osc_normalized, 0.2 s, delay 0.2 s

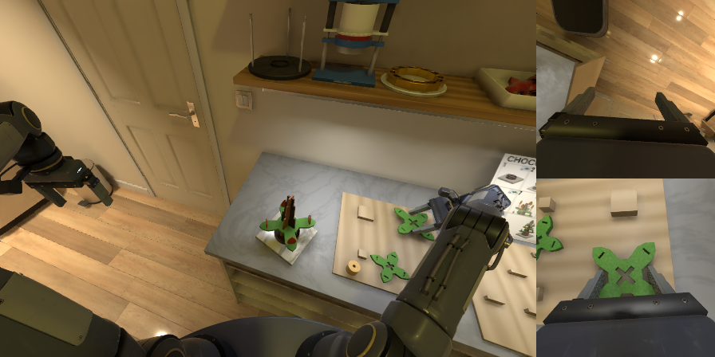R 483 -576 902, 17 55 -82, 95 -30 0, 77. L 400 462 1164, 0 0 -100, 0 100 0, 110. Base. Camera 54 -3 1584, 70 -2 -71, -3 -100 0

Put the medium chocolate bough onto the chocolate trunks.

[-0.006, 0.000, 0.000, 0.000, 0.000, 0.000, -0.35, 0.000, 0.000, 0.000, 0.000, 0.000, 0.000, -1.00, 0.000, 0.000, 0.000]
